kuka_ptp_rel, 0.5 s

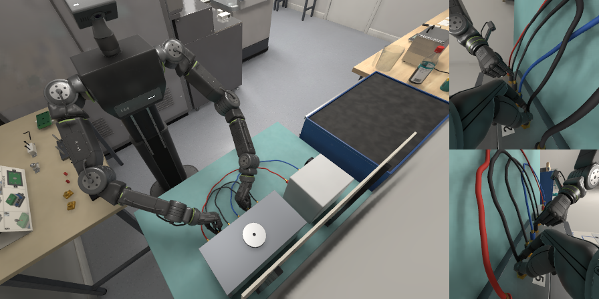R joints 51 16 -76 56 73 -16 -77, 646 -8 65, 70 0 -72, 1 100 1, 0, tips 14 30 105, 16 46 106, 6 38 53, -9 36 47, -19 35 43. L joints 40 28 -54 60 94 -29 -113, 646 149 63, 70 0 -71, 0 100 0, 0, tips 13 -32 104, 13 -49 105, 6 -38 53, -8 -36 47, -18 -35 43. Torso joints 899. Base. Camera 893 -95 921, -52 33 -79, 60 80 -6

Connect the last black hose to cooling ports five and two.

R: PTP_REL {A1 0.28, A2 0.03, A3 0.07, A4 0.16, A5 -0.17, A6 -0.35, A7 0.36}
R: GRIP(17.5)
R: SET_thumb({thumb_x -2.0, thumb_y -27.5, thumb_z 3.5})
R: SET_index({index_x -4.3, index_y 30.6, index_z 4.5})
R: SET_middle({middle_x 0.0, middle_y -0.8, middle_z 8.3})
R: SET_ring({ring_x 0.1, ring_y -1.6, ring_z 5.4})
R: SET_little({little_x 0.5, little_y -1.9, little_z 6.0})
L: PTP_REL {A1 0.36, A2 0.22, A3 -0.19, A4 0.38, A5 -0.42, A6 -0.19, A7 0.88}
L: GRIP(16.7)
L: SET_thumb({thumb_x -0.8, thumb_y 26.8, thumb_z 4.4})
L: SET_index({index_x -2.0, index_y -22.5, index_z 3.8})
L: SET_middle({middle_x -1.1, middle_y 1.5, middle_z 9.4})
L: SET_ring({ring_x 0.2, ring_y 2.4, ring_z 5.8})
L: SET_little({little_x 0.6, little_y 2.9, little_z 6.2})
SET_base({forward -0.3, left 0.0, turn_left 0.01})
